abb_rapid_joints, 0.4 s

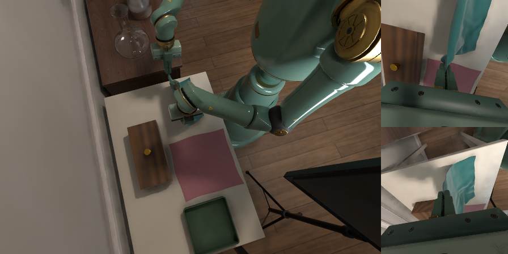R joints 67 3 -105 57 -106 56 -69, 462 44 967, 1 32 -95, -95 -28 -10, 3. L joints 6 13 -6 105 60 -127 -17, 385 264 990, 12 -3 -99, -94 -32 -10, 2. Torso joints 553. Base. Camera 351 517 1738, 1 -28 -96, -100 -4 0
T_ROB_R: MoveAbsJ [66.5,2.8,-105.2,56.5,-106.0,55.9,-69.0], vmax, fine, tool0;
T_ROB_R: g_MoveTo 3.0;
T_ROB_L: MoveAbsJ [5.8,12.9,-5.7,105.1,59.6,-126.7,-17.3], vmax, fine, tool0;
T_ROB_L: g_MoveTo 1.9;
Set_torso [552.6];
Set_base [0.0,0.0,0.0];

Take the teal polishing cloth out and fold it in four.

T_ROB_R: MoveAbsJ [61.8,-0.6,-105.2,48.5,-108.8,48.3,-68.0], vmax, fine, tool0;
T_ROB_R: g_MoveTo 4.9;
T_ROB_L: MoveAbsJ [7.1,14.9,-8.8,96.6,52.5,-112.6,-24.5], vmax, fine, tool0;
T_ROB_L: g_MoveTo 0.5;
Set_base [0.0,0.2,0.0];
